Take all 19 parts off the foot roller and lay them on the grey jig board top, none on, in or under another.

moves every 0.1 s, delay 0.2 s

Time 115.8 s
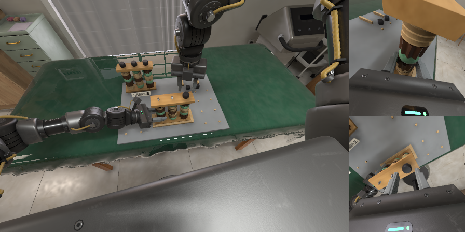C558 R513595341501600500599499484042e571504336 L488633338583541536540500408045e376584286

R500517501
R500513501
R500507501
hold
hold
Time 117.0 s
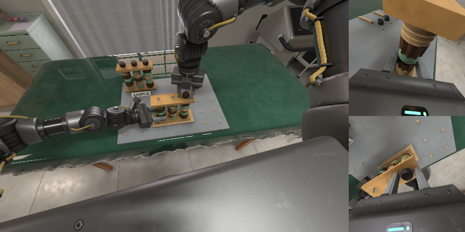C558 R513603341501600500599499484035e569509339 L488632338584541536540500408045e376584286

R500500501500500500493
hold
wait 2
R499499500500500501493
R499499500500488500500
R499499500500467500500
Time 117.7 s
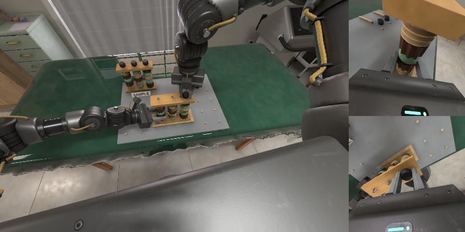C558 R513603341501600500599499484028e569509339 L488632338583541536540500408045e376584286

R499499501500450500500
R499498501500443500500e499492497
R499498501500442500500
R499498500500443500500
R499498500500443500500e498493496
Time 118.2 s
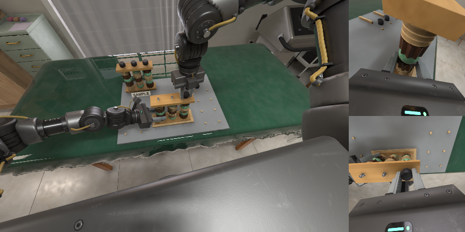C558 R513603341501600500591499542028e568508339 L487633338583541536540500408045e376584286

R499499500499444500500
R499499500500443500500
R499499500500443500500e497492497
R499499500500443500500
R499499499500443500500
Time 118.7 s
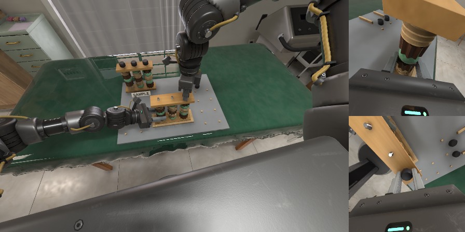C558 R513603341500600501514499599028e568505337 L488632338583541536540500408045e376584286

R499499499500443500500
R499499499500442500500e496493495
R499499499500444499500
R499499499500444499500
R499499499500449500500
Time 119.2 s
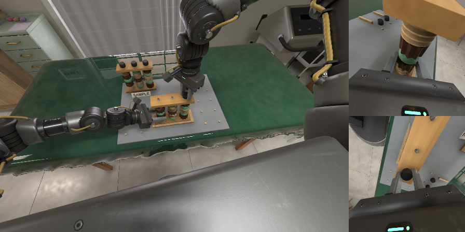C558 R513604341499600501424499564028e567503336 L488633338584541536540500408045e376584286

R499499499499460500500
R499499499499473500500e496495497
R499499499500483500500
R500499499500491500500
hold
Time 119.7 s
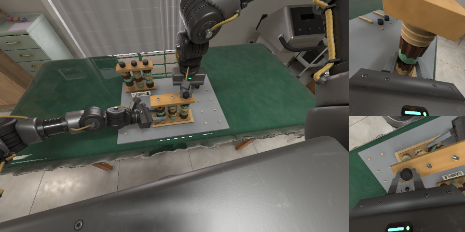C558 R513603341499600500400499493028e566500334 L488632338584541536540500408045e376584286

hold
R500500499
R500500498500500500515
R500500498500500500510
hold
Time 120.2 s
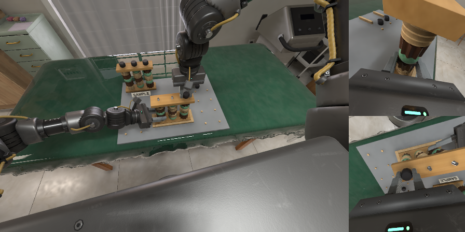C558 R513603341499600500401499485028e566500334 L488632338584541536540500408045e376584286

hold
R500501501500504500500
R500501501500523500500
R500500501499544500500
R500500500499556500500
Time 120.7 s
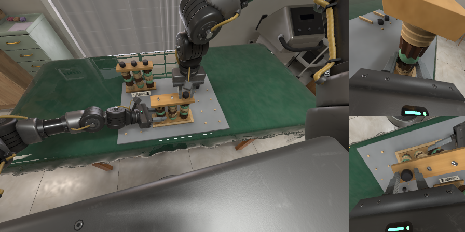C558 R513603341499600501400500491038e565500334 L488633338583541536540500408045e376584286

R501500500500558500500e502504502
R500500500500557500500
R501500500500558500500
R500501501500558500500
R500500501500558500500e501504502
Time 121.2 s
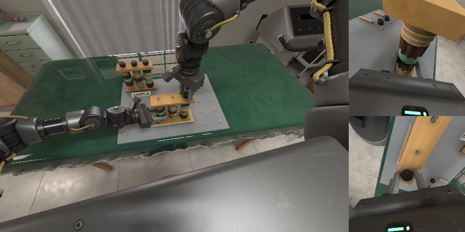C558 R513603341500600500437500578038e567502336 L488632338583541536540500408045e376584286

R500500501500557500500
R500500500500558500500
R500500500500559500500e501505503
R500500501500558500500
R500500501500558500500
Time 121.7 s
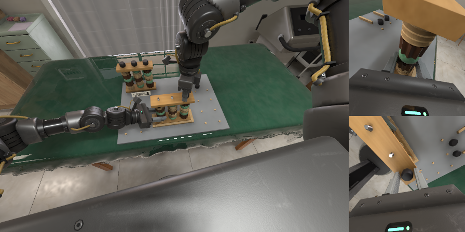C558 R513603341500600500545500589038e568506338 L488633338583541536540500408045e376584286

R500501500500558500500e501505502
R500501500500558500500
R500500500500558500500
R500500500500558500500e501505502
R500500501500558500500
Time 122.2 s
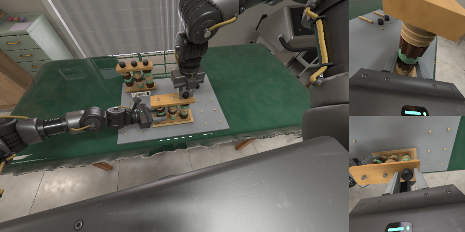C558 R513603341500600500600500507038e569509339 L488633338583541536540500408045e376584286

R500500500500558500500
R501500500499558500500e502504502
R500500500499558500500
R500500500500557500500
R500501500500558500500
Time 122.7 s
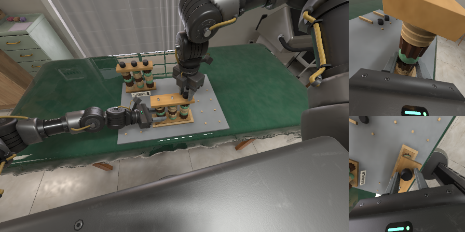C558 R513603341500600499564500423038e570511340 L488633338583541536540500408045e376584286

R500501501500559500500e501504501
R500500501500559500500e498496498
R499499500500556500500e497492496
R500500500500546500500
R500501500499533500500
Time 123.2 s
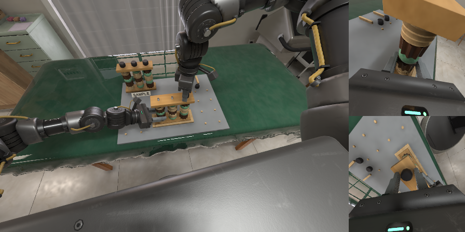C558 R513603341500600500458500409038e570512340 L488633338584541536540500408045e376584286

R500501501499520500500
R500501500500511500500
hold
R500500500500501500500
hold
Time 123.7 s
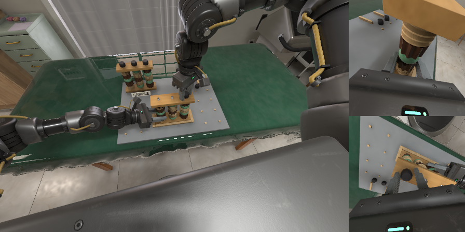C558 R513603341500600500429500430038e570513341 L488632338583541536540500408045e376584286

R500500501500500500493
hold
R500500500500500500493
R500500500500500500493
R500500499500500500493
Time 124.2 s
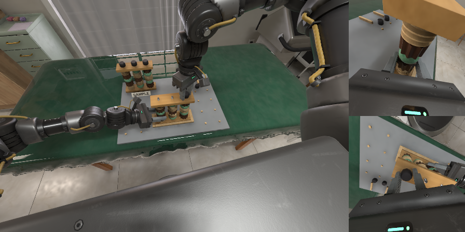C558 R513603341500600500429500430029e570512340 L488632338583541536540500408045e376584286

hold
R500500499500500500493
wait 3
R499499499500496500500
R499499500500477500500e499494498
R500499500499455500500
R500499499500444500500
